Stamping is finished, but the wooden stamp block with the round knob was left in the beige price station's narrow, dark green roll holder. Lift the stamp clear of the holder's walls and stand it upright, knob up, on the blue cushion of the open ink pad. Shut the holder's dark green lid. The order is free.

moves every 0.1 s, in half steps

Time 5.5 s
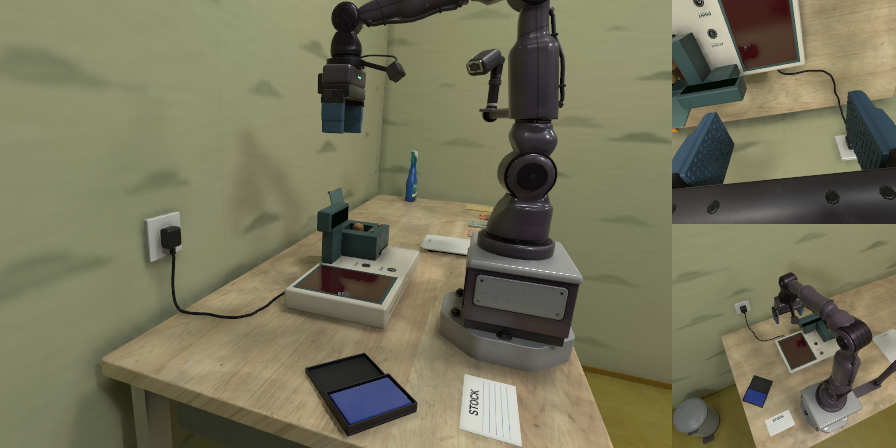C515 R503503438500600500464500407094e576443423

hold
R500500504
R501502510
R506502522
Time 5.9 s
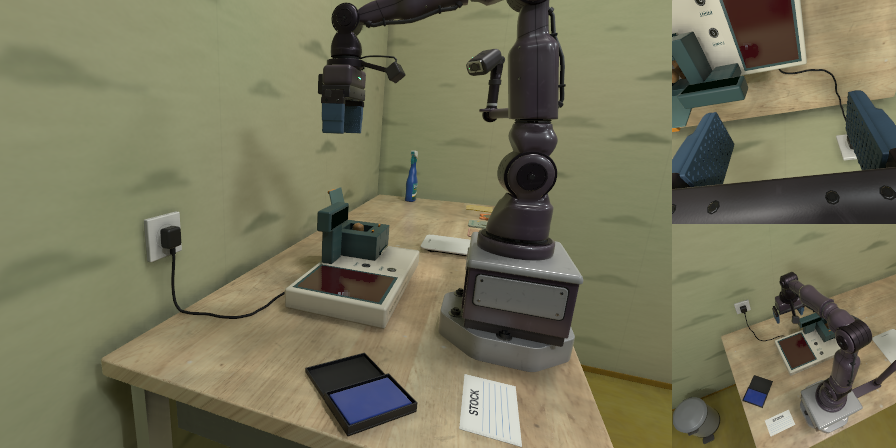C515 R503504440500600500464500407094e576443423

R511502538497500501492
R515504552
R519508561497500501485
R520512571
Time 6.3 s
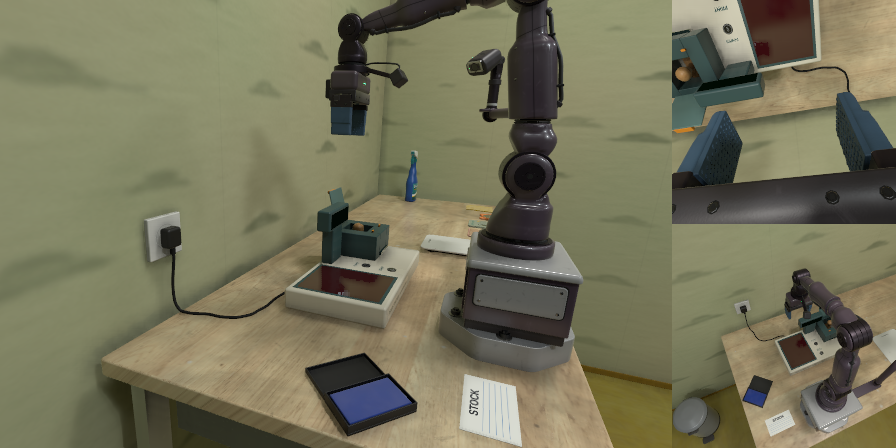C515 R507505452500600498464498407079e576443424

R519514577499500502493
R519516581499500502500
R519516581497500501493
R520518580497500501500
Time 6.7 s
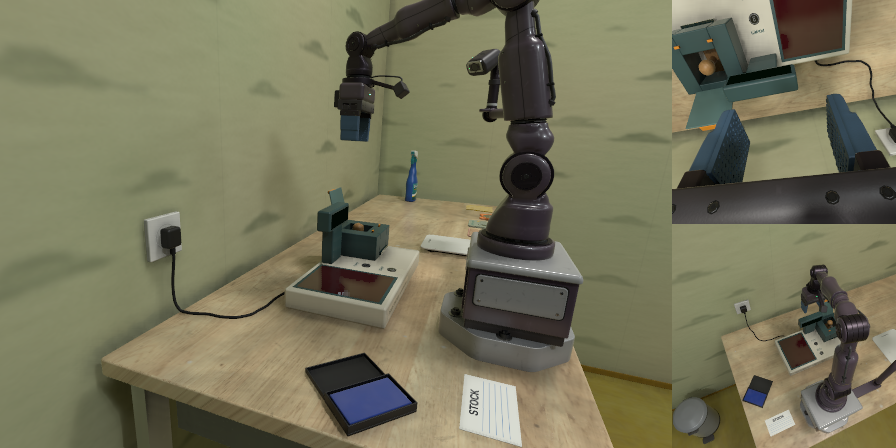C515 R511508470499600496464496407065e572444428

R520522580497500501492
R521528578
R520530575499500502493
R517534571497500501500
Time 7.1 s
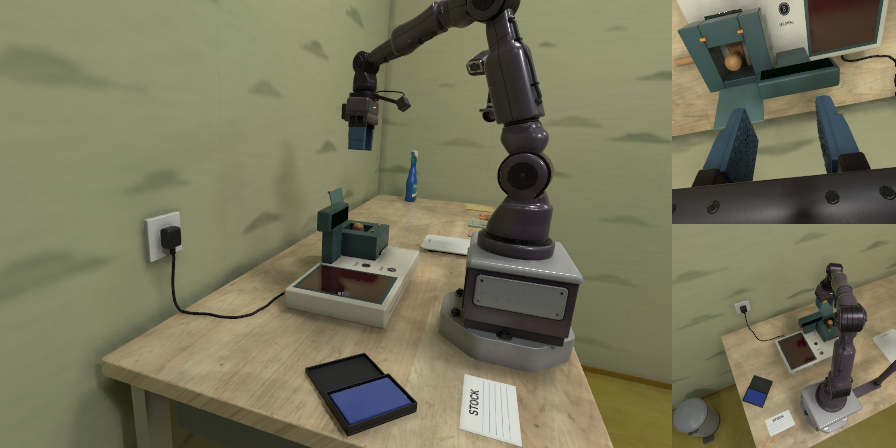C515 R515515487498600494464493407050e566446435

R514540570497500501493
R512546569499500502500
R511552566499502502496
R511558559497500501500
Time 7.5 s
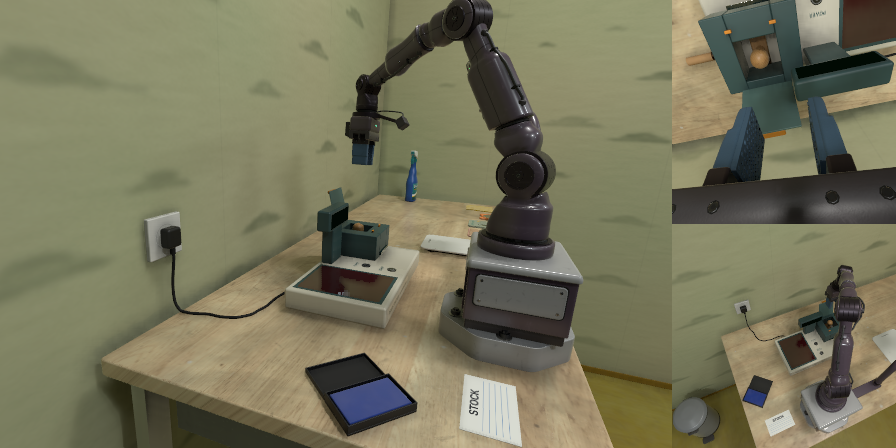C515 R518525502497600492464491407039e558451445

R509564551497500501500
R505568537499500502500
R503568524499500502500
R502560513497500501500
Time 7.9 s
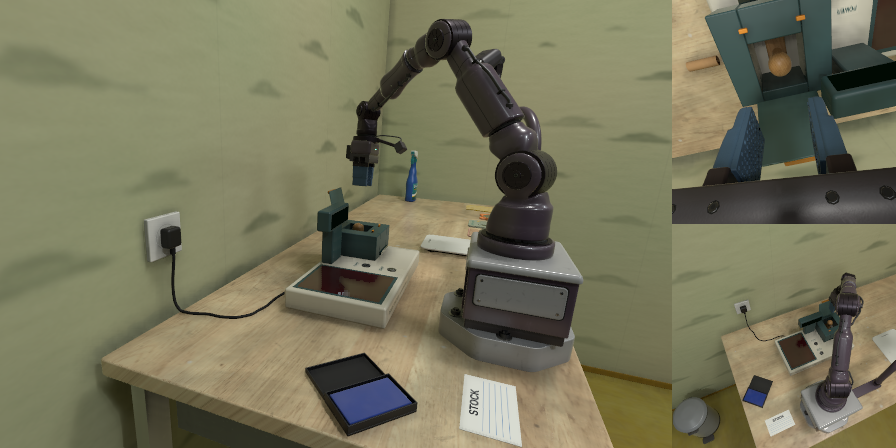C515 R519540510496599489464489407039e553458455

R499552506
R499540502
R499528497
R499516497
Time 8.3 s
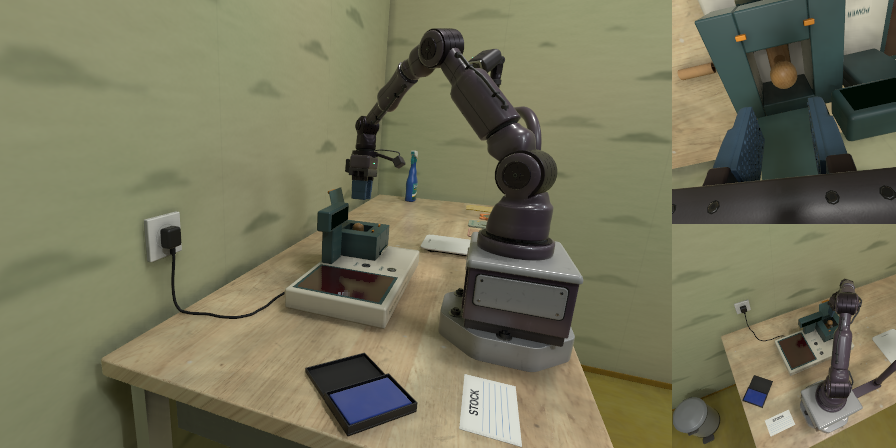C515 R519548510496599489464488407039e551461458

R498506499499500502500
hold
hold
R500500500
R500506500
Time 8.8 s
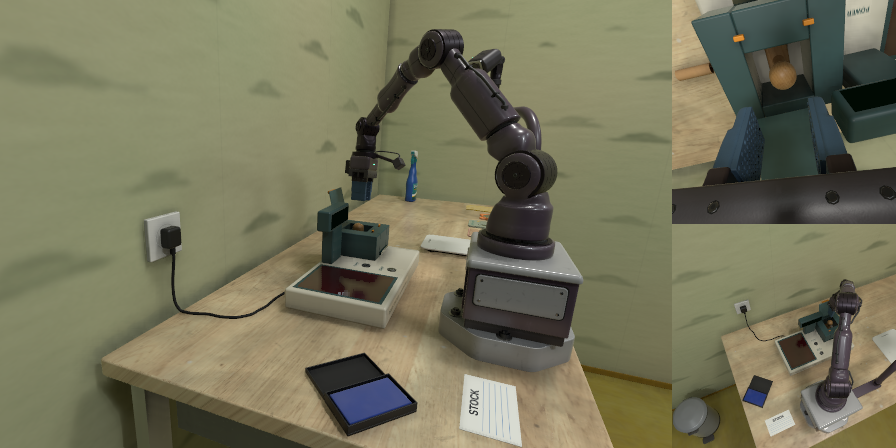C515 R519549510495599489464488407039e551462458

R498514499
R499522497
R499528497
R499532497
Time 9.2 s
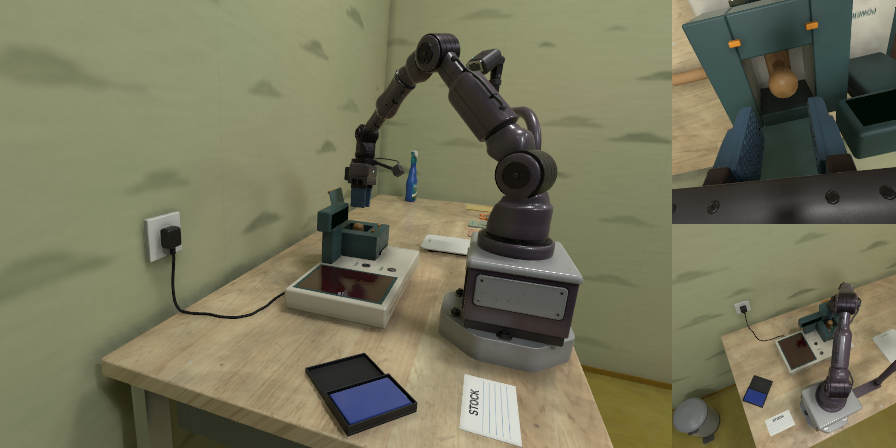C515 R519554509495599489465488407039e550463460

R499534497
R499532497
R500530496
R498526495
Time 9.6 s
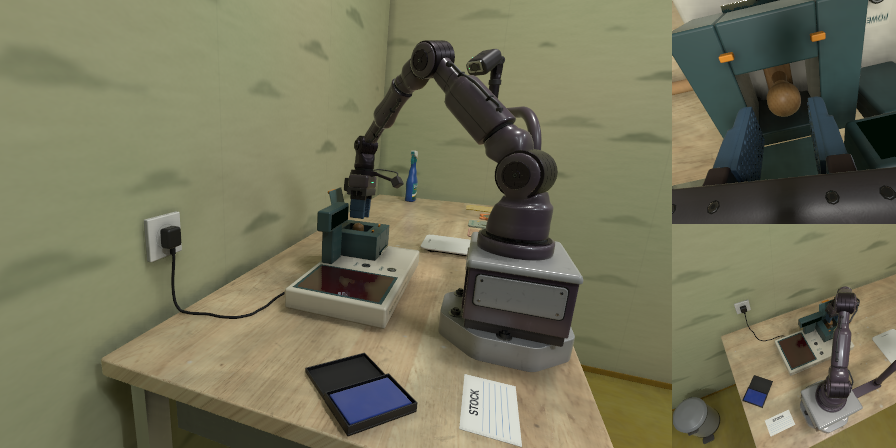C515 R519561508496599488465488407039e548466462

R497518496
R498510499
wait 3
R500500500
R500502500
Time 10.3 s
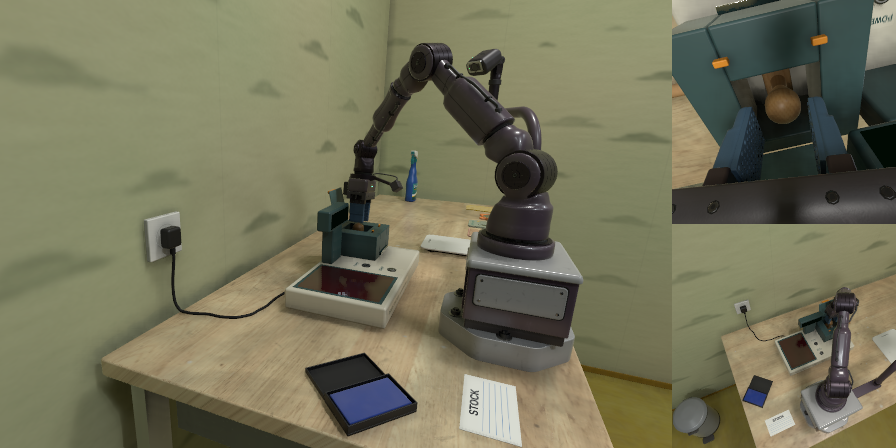C515 R518563508496599489464488407039e547467463

R500504500
R500508500
R500512500
R500512500
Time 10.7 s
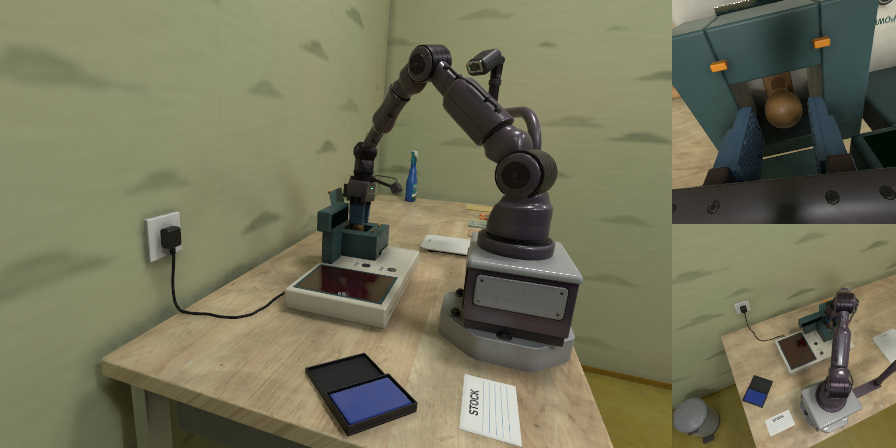C515 R518565508496599489464488407039e547468463

R501510498
R501510498
R500512500
R500512500
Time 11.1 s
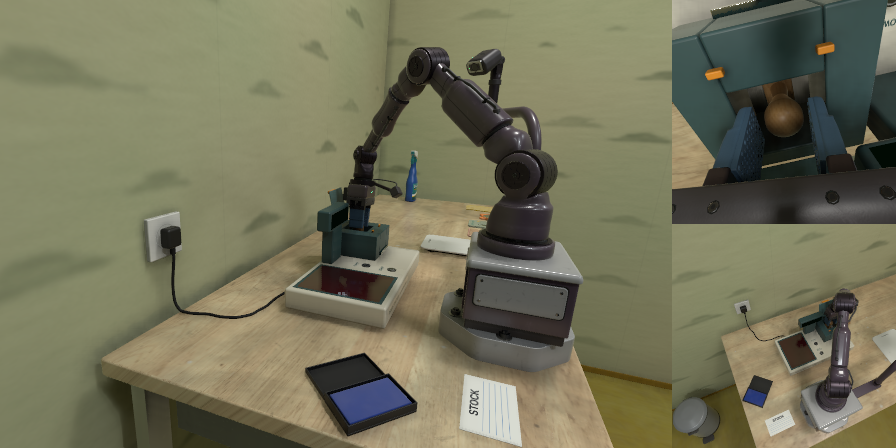C515 R518567508496599488464488407039e546469464

R498510499
R498510499
R500512500
R500510500
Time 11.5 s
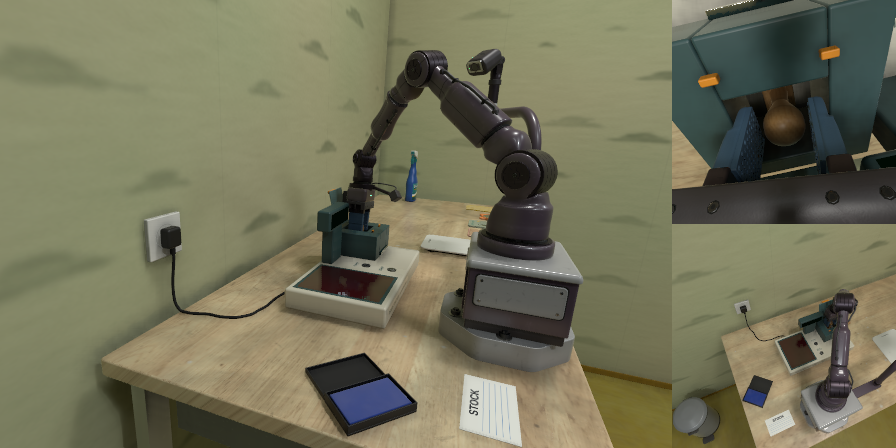C515 R518570508496599489464488407039e546470465

R501506498
hold
R500500500
hold
hold
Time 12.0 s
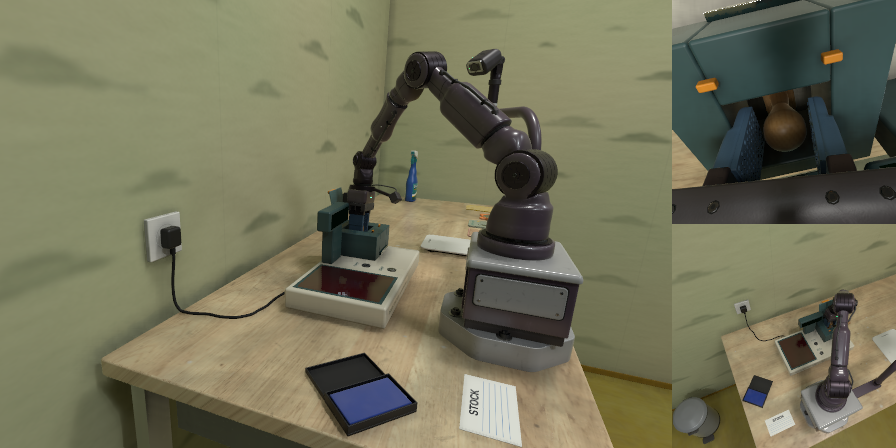C515 R518571508496599489464488407039e546471465

R500500500500500500493
hold
R500500500500500500493
hold
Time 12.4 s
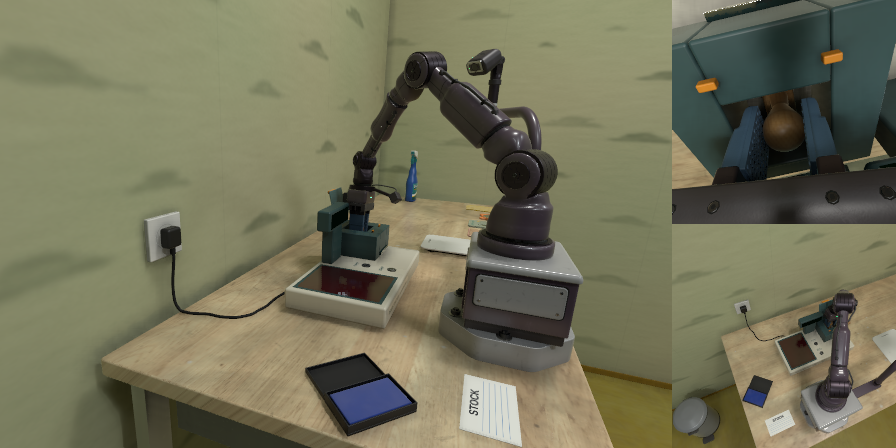C515 R518571508496599489464488407030e546471465

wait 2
R500494500500500500493
R500488500500500500504
R500480500
R500476500
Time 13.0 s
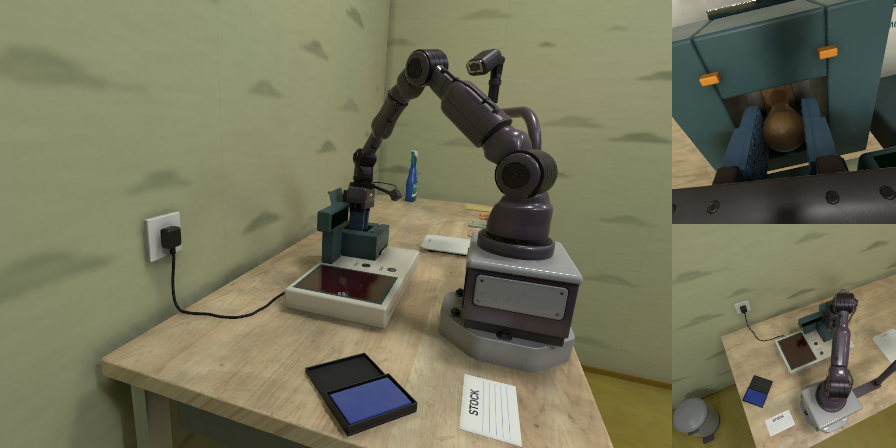C515 R518568508495599489464488407030e546469464

R500472500
R500470500
R501468498
R500466500
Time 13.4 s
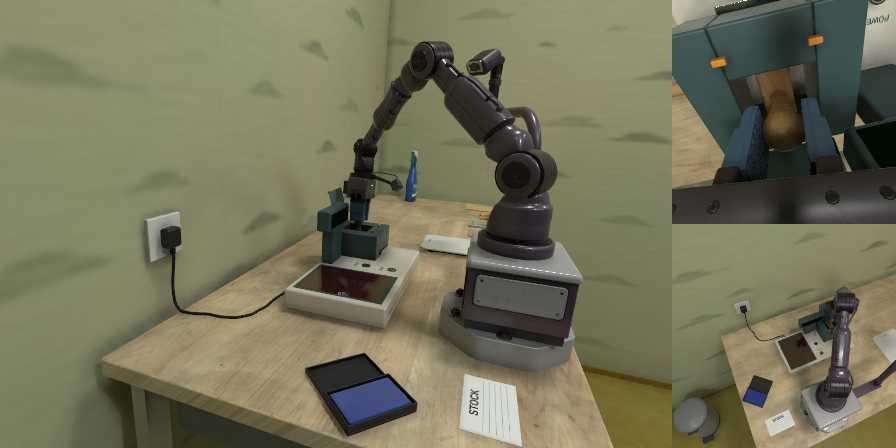C515 R518561508495599489464488407030e548466462

R500462500
R498460499
R500458500
R502458501
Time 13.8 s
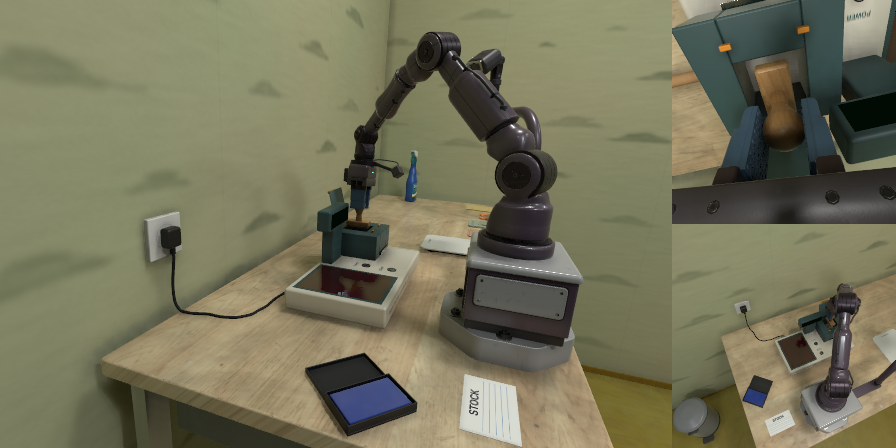C515 R518553507496599489465488407030e550462459

R504456497
R508452490
R514452478
R518456467
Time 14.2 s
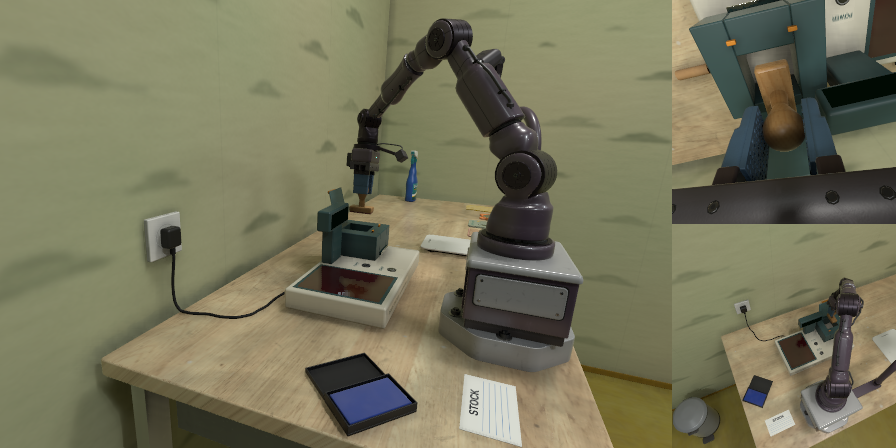C515 R520542505495599489464488407030e554457454

R516466451
R510474437
R501482425498496499500
R492490415498494499500
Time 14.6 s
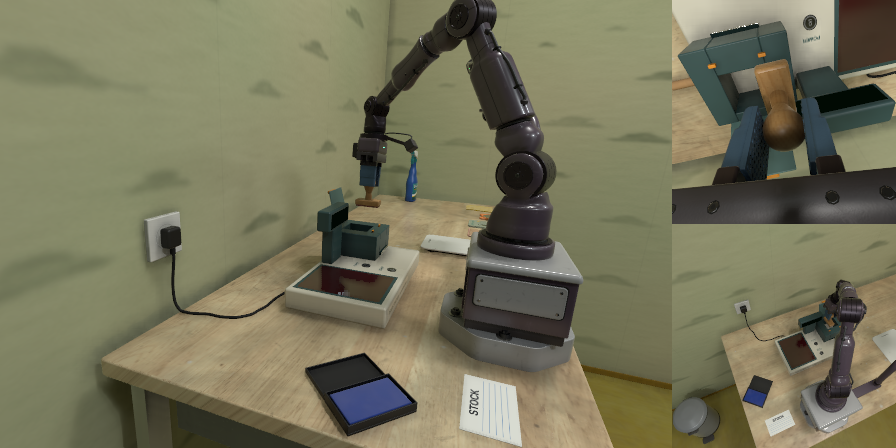C515 R522536492496599489465488407030e561450444

R487498408500492500500
R486502405500488500500
R484504406500484500500
R481504407498484499500
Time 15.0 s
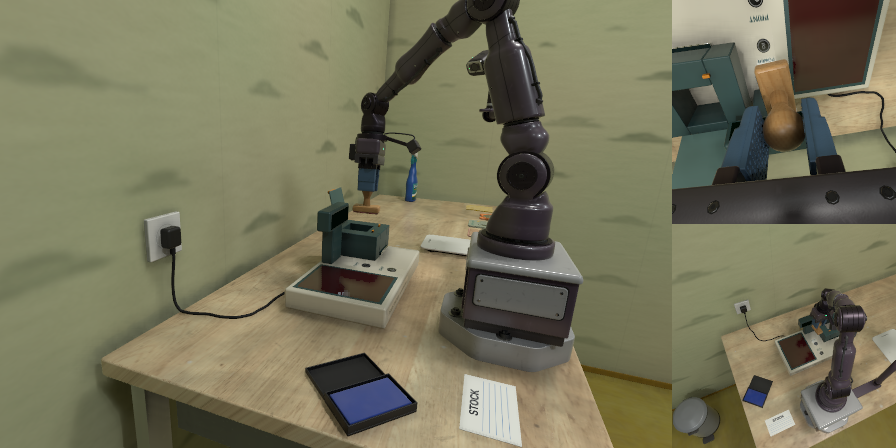C515 R519536471497599489474488404030e566446434

R481506407498482499500
R480506409500480500500
R480508409500478500500
R480510409500476500500
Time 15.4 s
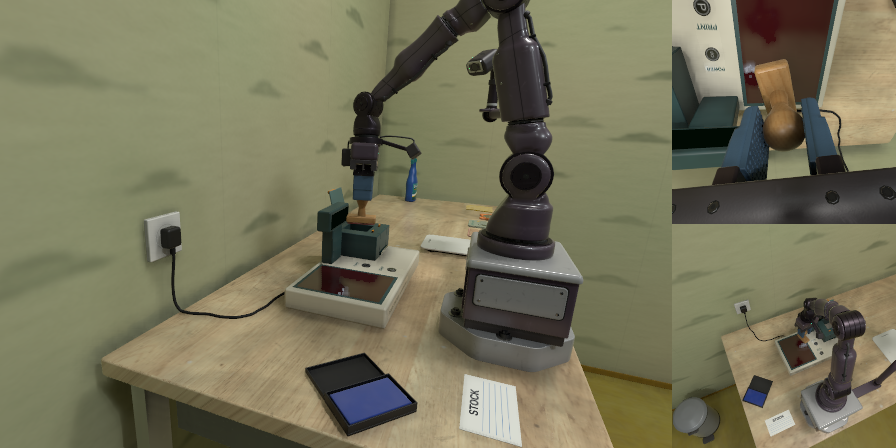C515 R515538450499599489489489401030e569444428

R482510410498476499500
R483508411497476501500
R485510412499476502500
R485512412500476500500
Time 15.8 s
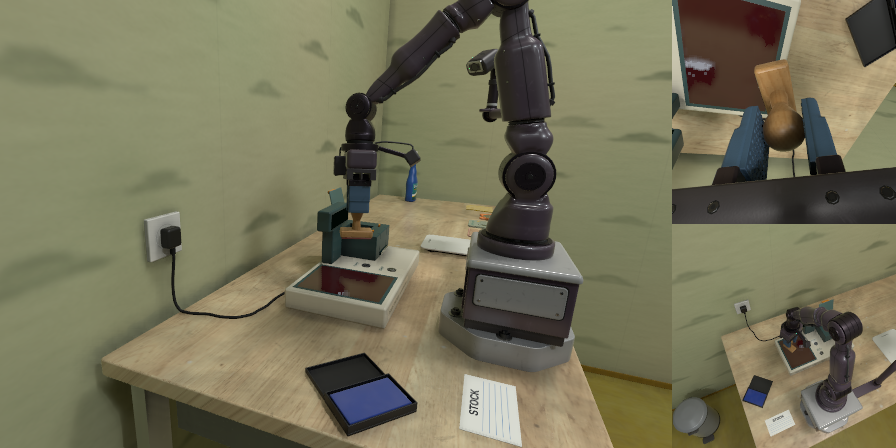C515 R511540430501599488507488401030e568444425

R488514411498476499500
R491516410498476499500
R493516409499478502500
R498516409499480502500
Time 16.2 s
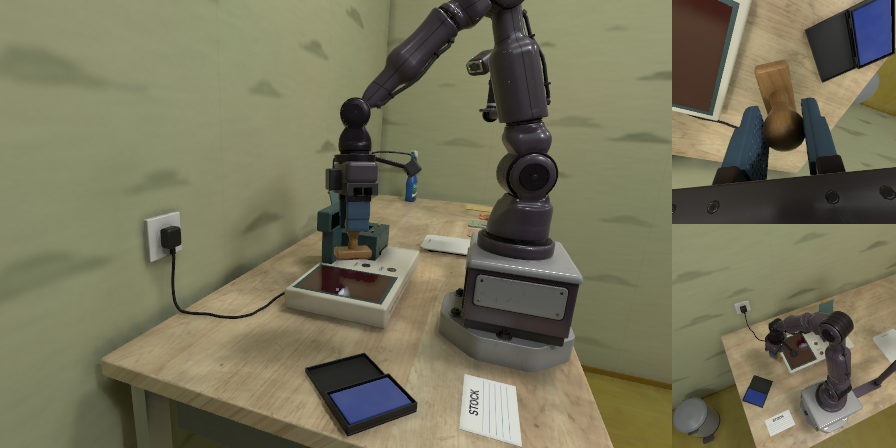C515 R509544410503599489525488404030e563445422

R499518410500480500500
R502522410500482500500
R507526410498484499500
R508528415498486499500
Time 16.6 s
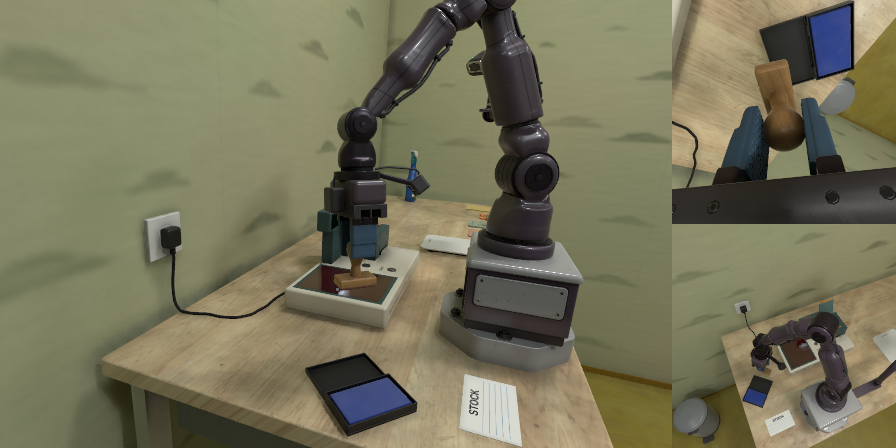C515 R510549390505599489538488408030e556448417

R511530423499490502500
R514532430499492502500
R514534437500494500500e476518461
R511536447
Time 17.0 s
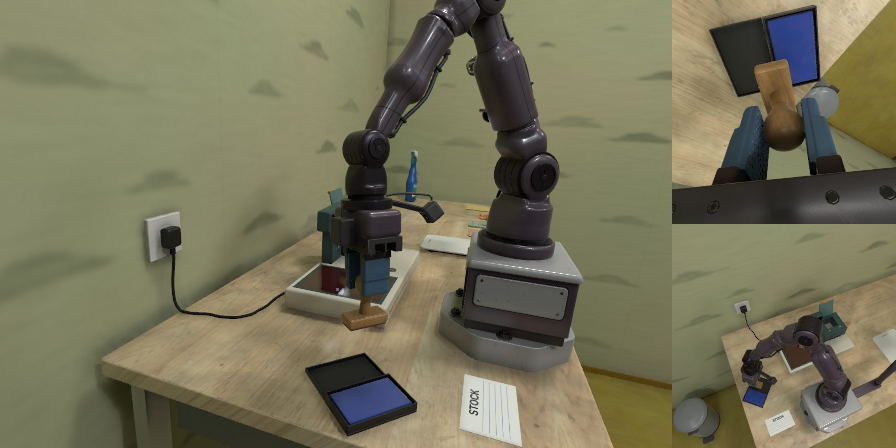C515 R513556374506599490544488411030e550452409

R512538458
R510536469
R506532481
R504530489
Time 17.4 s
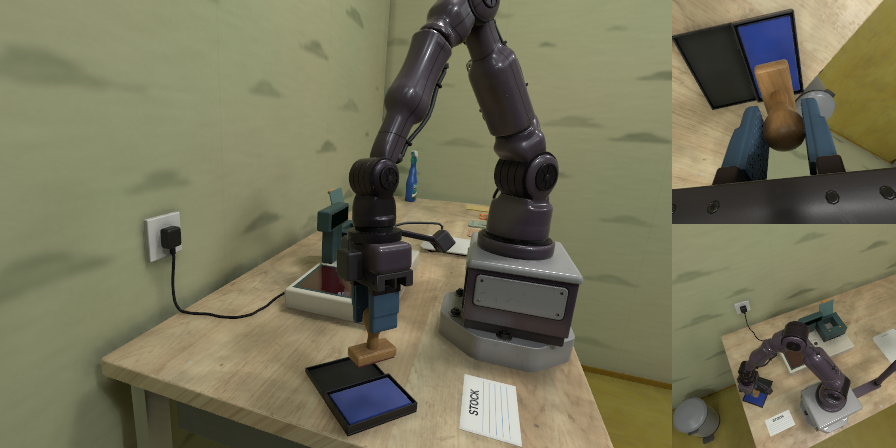C515 R515564366506599490545488411030e545456403

R503524495
R501514498
R500506500
hold
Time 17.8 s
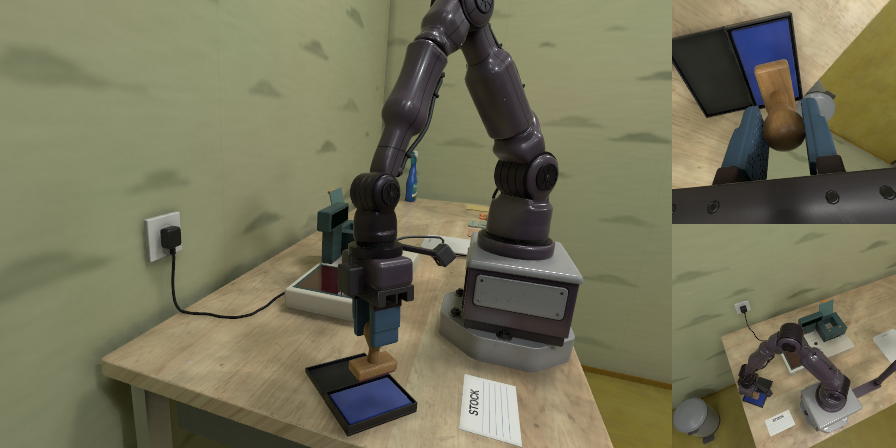C515 R516568366506599490545488411030e543458401

hold
R500500500
R502504501
R502510501
R501512503
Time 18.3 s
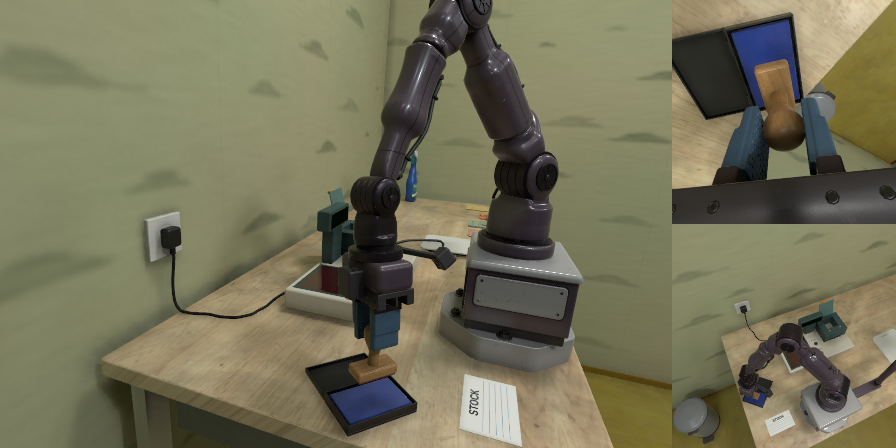C515 R516569366506599490545488411030e542459401

R501512503
R501510503
R500510500
R500510500
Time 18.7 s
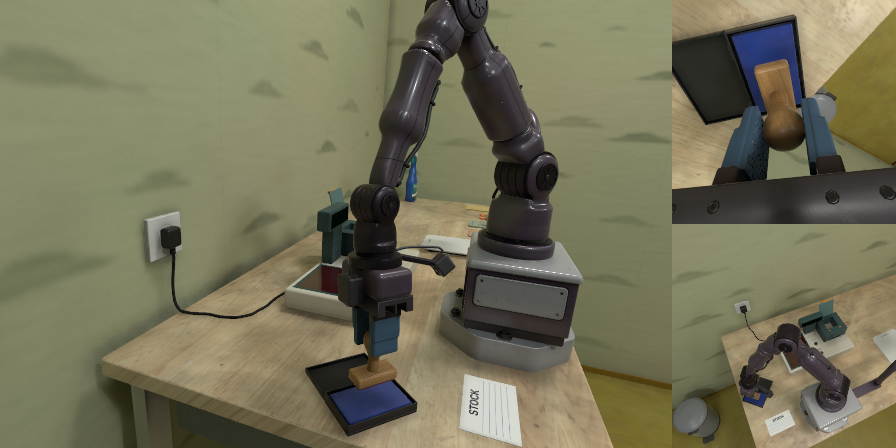C515 R516572366506599490545488411030e541460400

R501510503
R501510503
R499510502
R499510502
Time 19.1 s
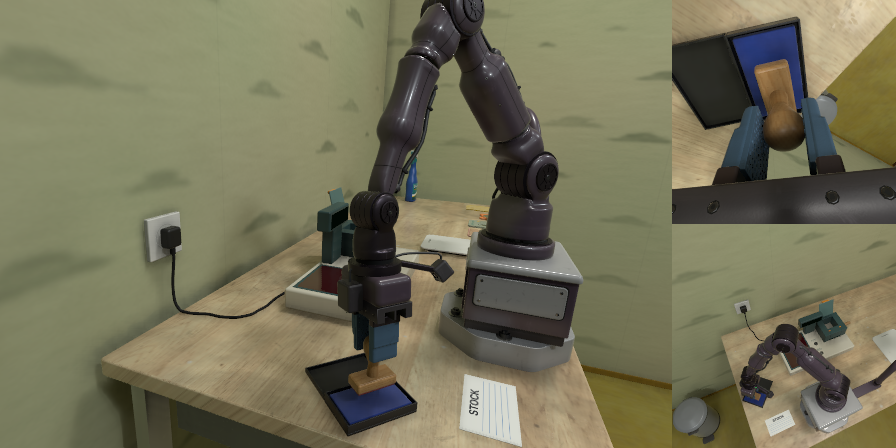C515 R516574367506599490545488411030e539461400

R501510503
R502510501
R500510500
R500508500
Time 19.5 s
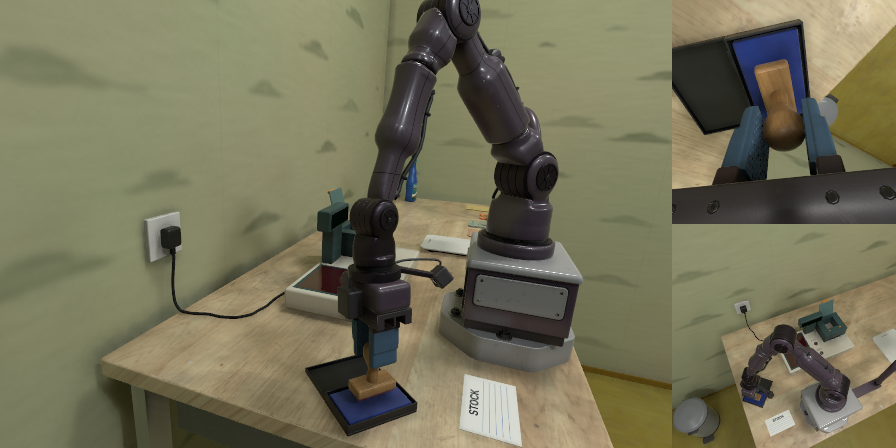C515 R516577367506599490544488411030e538463399

R500508500
R500508500
R500508500
R500506500
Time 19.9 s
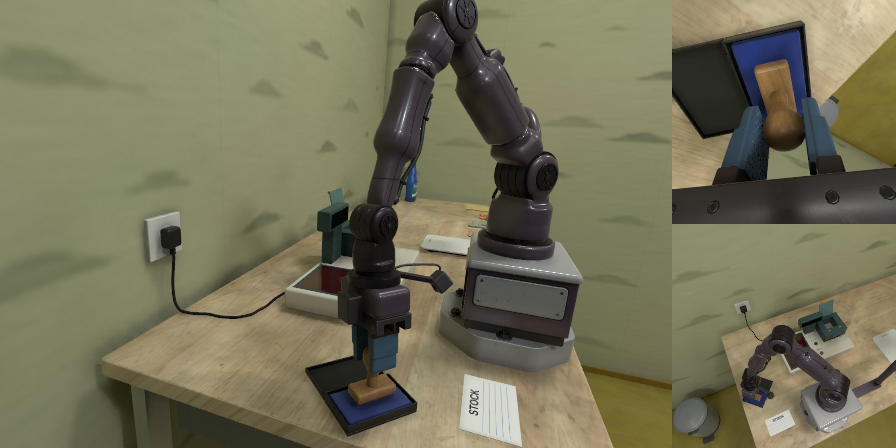C515 R516578367506599490545488411030e537464398

R500506500
R500506500
R500504500
R500504500
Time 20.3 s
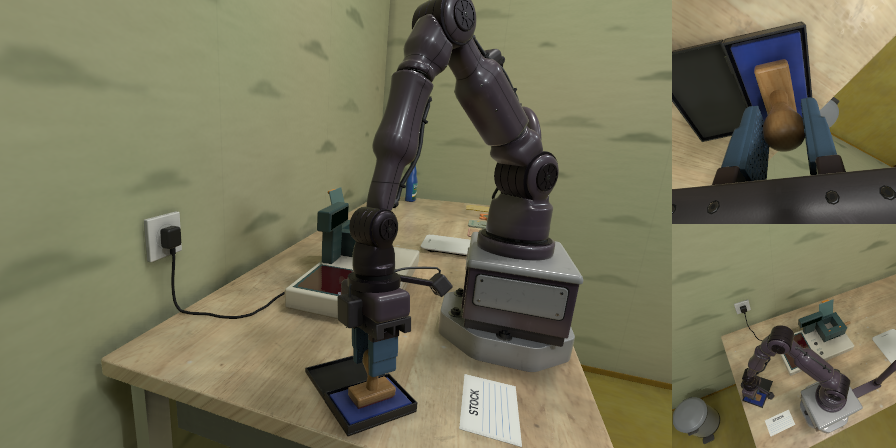C515 R516579367506599490545488411030e536465398

R500504500
R500504500
R500500500
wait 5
R500500500500498500526
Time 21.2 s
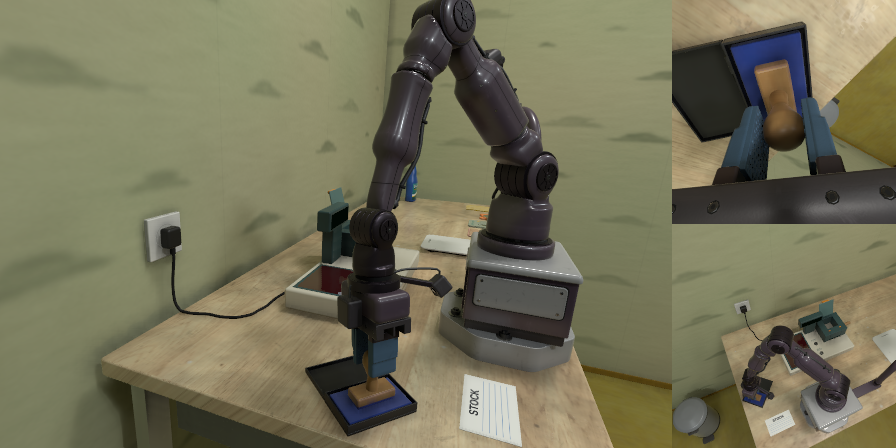C515 R516580367506599490545488411034e536465398

hold
hold
hold
R500496500
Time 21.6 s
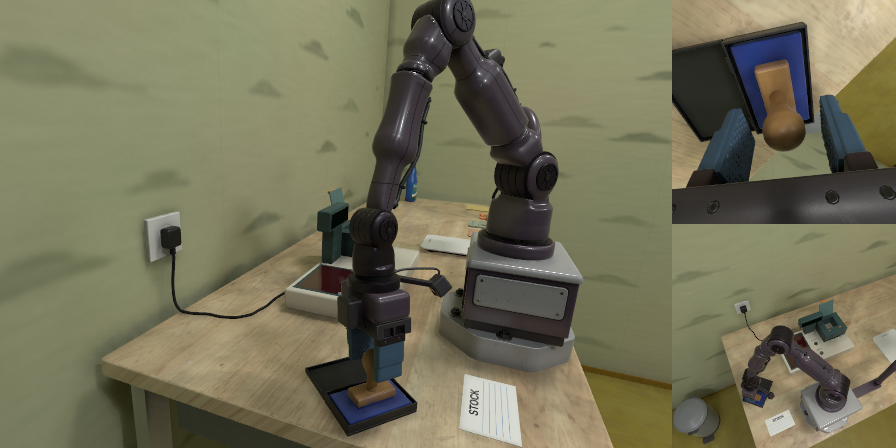C515 R516580367506599490545488412056e536465398

R497486501
R496478503
R498470503
R501468503
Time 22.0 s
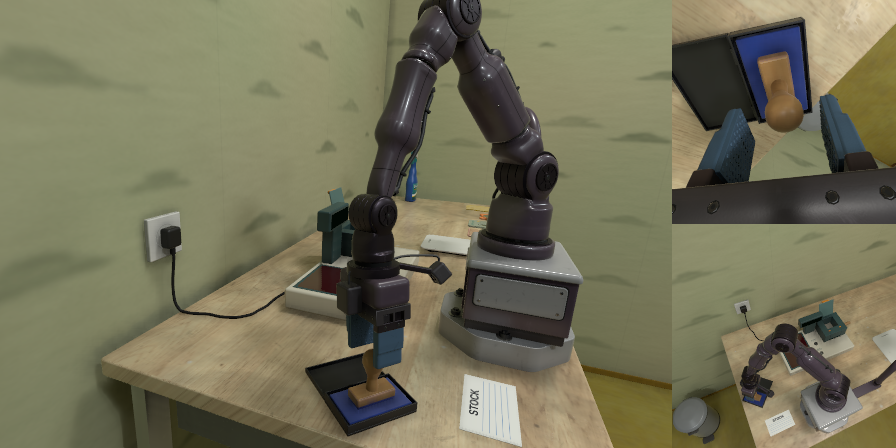C515 R515574367505599490545488412056e538462400

R499466502
R498470503
R500476504
R501484503
